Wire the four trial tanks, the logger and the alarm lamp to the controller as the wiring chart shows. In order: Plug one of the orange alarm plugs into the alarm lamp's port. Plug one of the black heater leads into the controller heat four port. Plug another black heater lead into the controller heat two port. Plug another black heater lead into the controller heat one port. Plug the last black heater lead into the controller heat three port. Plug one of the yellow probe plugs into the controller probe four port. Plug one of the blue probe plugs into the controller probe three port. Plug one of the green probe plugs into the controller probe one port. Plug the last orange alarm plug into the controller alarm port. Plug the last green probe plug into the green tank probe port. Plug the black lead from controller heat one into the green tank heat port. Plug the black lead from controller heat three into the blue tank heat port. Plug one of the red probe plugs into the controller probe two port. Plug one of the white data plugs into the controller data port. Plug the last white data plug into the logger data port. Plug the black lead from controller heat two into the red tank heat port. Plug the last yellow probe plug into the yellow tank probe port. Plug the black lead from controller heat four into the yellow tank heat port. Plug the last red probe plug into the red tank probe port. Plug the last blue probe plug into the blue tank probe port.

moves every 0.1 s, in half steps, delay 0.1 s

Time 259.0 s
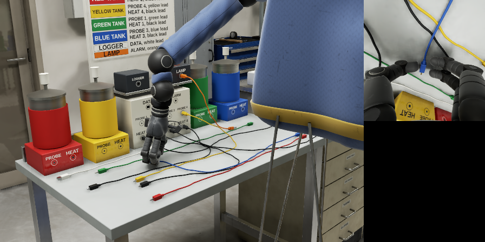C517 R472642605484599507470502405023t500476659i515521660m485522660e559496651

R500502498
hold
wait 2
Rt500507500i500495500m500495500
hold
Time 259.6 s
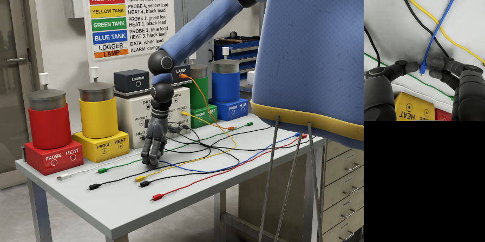C517 R472643605484598507470502405023t500476659i515521660m485522660e559497651

Rt500506500i500495500m500495500
Rt500503500i500495500m500495500
Rt500503500i500495500m500495500
Rt500503500i500495500m500495500
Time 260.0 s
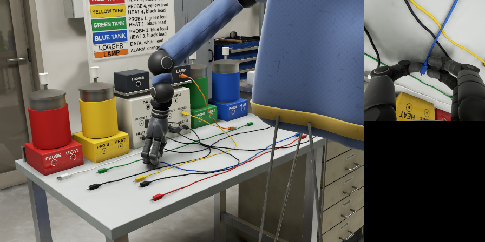C517 R472643605484598507470502405010t500483659i515516660m485516660e559497651

Rt500499500i500495500m500495500
Rt500501499i500498499m500498499
Rt500505497i500496498m500496498
Rt500509495i500494496m500495496
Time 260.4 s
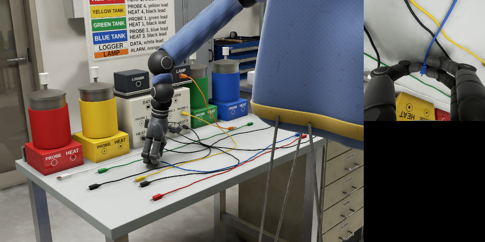C517 R472643605484598507470502405007t500483659i515512661m485513661e559497651

Rm500494497
hold
hold
hold
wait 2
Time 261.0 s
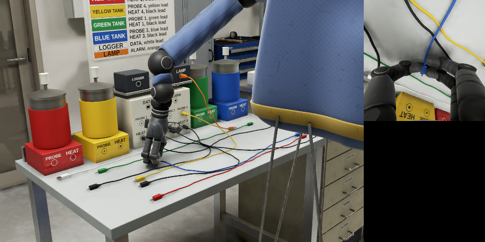C517 R472643605484598507470502405005t500485659i515512660m485513660e559497651

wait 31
R500494496
R500488496
R500482498
R500476500
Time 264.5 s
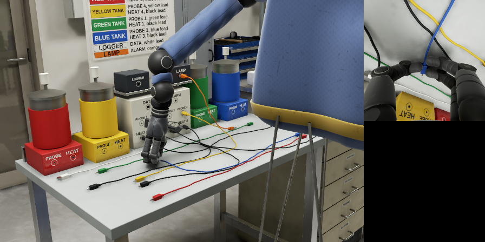C517 R472642605484598507470502405005t500485659i515512660m485513660e559497651

R502468500502504500500
R504462504502508500500
R516454520502514500500
R531448539504518500500e536464517
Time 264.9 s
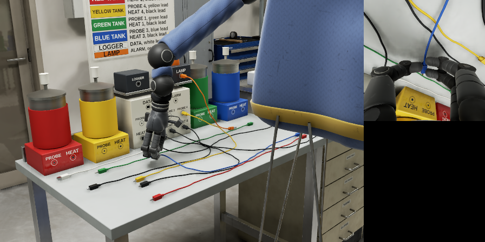C517 R472636606484598509467503406005t500485659i515511659m485513660e561493652

R543444559506520502500
R549446569506520502500
R545456569506522500500
R539464567506520500500e550476517
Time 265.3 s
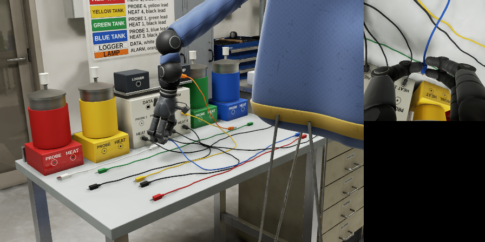C517 R481625618484598514454506411005t500485659i515511659m485513660e573485657

R533474563506518500500
R531480563504516500500
R531486563504514500500e546494511
R533490563504514500500
